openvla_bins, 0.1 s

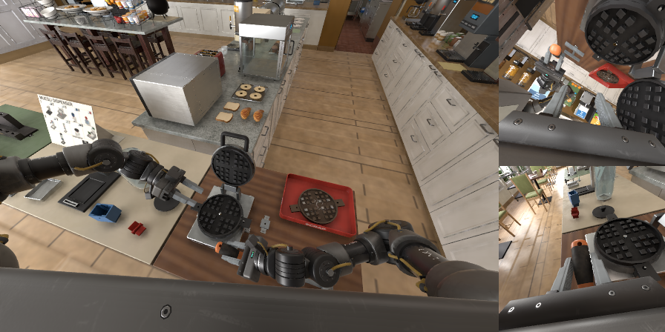R -67 276 540, -81 11 57, 32 -74 59, 33. L -181 103 564, 83 51 20, 14 -55 83, 52. Base. Camera 1612, 0 -63 -78

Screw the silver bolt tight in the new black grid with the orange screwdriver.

127 109 127 130 121 132 0 131 127 124 102 114 122 121 128 128 128
